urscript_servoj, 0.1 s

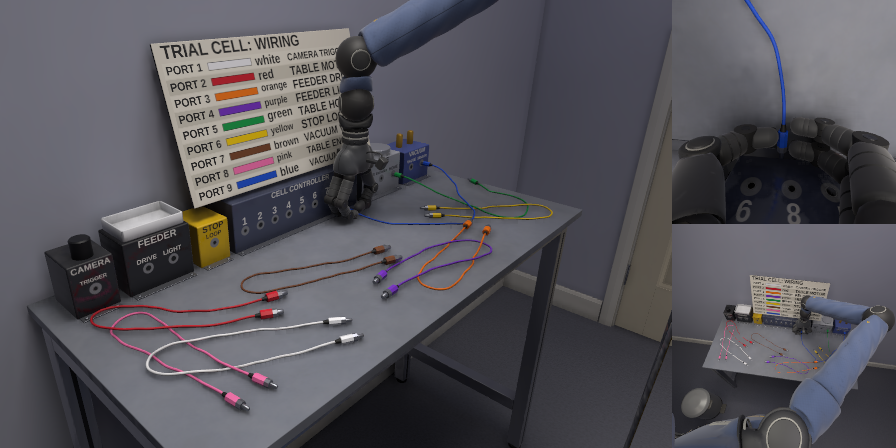R joints 89 61 -118 92 -61 -2 51, 709 -551 4, 0 0 -100, 34 94 0, 12, tips 0 -18 158, 15 16 160, -15 17 160. Torso joints 794. Camera 329 552 505, 33 -85 -41, -93 -36 0
servoj([1.5533, 1.0653, -2.0678, 1.6093, -1.0568, -0.0397, 0.8891])
rq_move(234)
set_thumb([0.000, -0.018, 0.158])
set_index([0.015, 0.016, 0.160])
set_middle([-0.015, 0.017, 0.160])
set_torso([0.794])

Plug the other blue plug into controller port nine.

servoj([1.5514, 1.0628, -2.0785, 1.6098, -1.0446, -0.0413, 0.8913])
rq_move(245)
set_thumb([0.000, -0.014, 0.158])
set_index([0.015, 0.012, 0.160])
set_middle([-0.015, 0.013, 0.160])
set_torso([0.800])
